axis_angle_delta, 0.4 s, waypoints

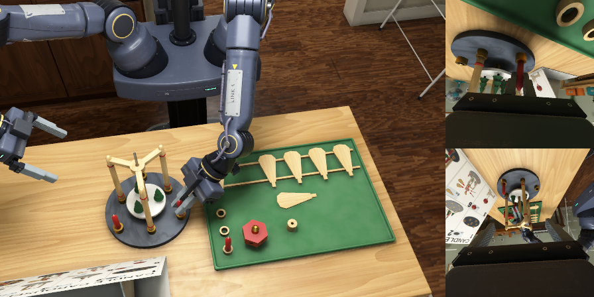R 537 -333 256, 9 70 -70, -99 12 -1, 110. L 601 -84 69, 24 -67 -71, 94 34 0, 13. Base. Camera 1182 -77 1082, -59 10 -80, 16 99 1

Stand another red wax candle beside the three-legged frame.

right position: 0.0 0.0 0.0
left position: 0.1 0.0 -0.9; rotation: 0.49 -0.87 0.08 0.1; gripper: 0.0
